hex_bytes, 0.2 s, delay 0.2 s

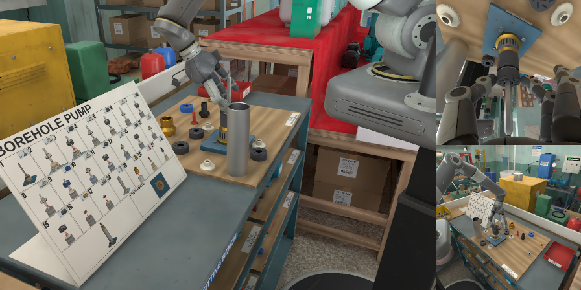R 26 387 1014, 55 83 1, 3 -3 100, 46, tips 0 -36 176, 30 99 175, 0 33 178, -30 99 175. Base. Camera 546, 0 47 88, 100 0 0

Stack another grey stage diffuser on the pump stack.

807800806800800800CCA8007C480D80080080080085580E800800800800800800
